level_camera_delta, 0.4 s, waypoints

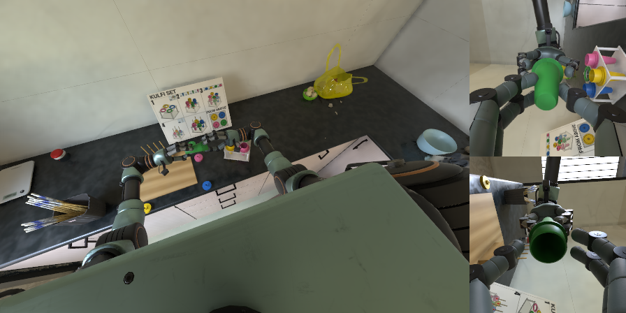R -122 583 375, -94 -2 -35, 1 -100 1, 54, tips 0 -36 146, 12 35 147, -12 35 147. L -193 582 349, 94 0 34, 0 100 1, 20, tips 0 19 146, 12 -19 147, -12 -16 146. Base. Head -20 61. Camera 832, 0 88 48, 100 0 0

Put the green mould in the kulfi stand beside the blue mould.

R497500499500500500501t500500500i500500500m500501500 L500500500500500500485t500492497i500508497m500504499 B500500500
